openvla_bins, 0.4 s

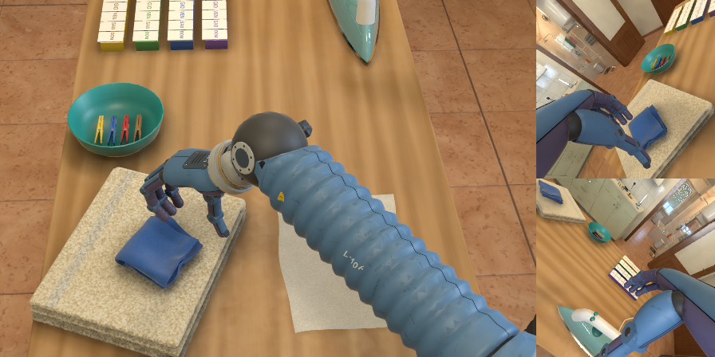R 227 -489 1394, -1 67 74, -100 3 -5, 116, tips 15 -27 139, 23 111 142, 6 111 142, -11 112 137. L -96 52 1062, -9 64 76, 87 42 -25, 62, tips 15 -3 143, 23 -79 142, 6 -80 142, -11 -81 138. Camera 992, 2 -67 -74

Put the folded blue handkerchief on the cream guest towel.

done
